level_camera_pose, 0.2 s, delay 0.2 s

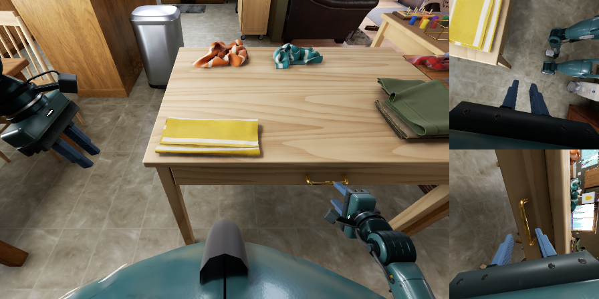R 324 546 319, 0 50 86, 0 -86 50, 45. L -275 331 281, 34 94 -1, 0 -1 -100, 24. Base. Head 0 48. Camera 1282, 0 74 67, 100 0 0
R581637330500550586500414550045 L431583320534594499500499400024 B500500500 E500500

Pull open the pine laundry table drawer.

R581638334500550586500414550032
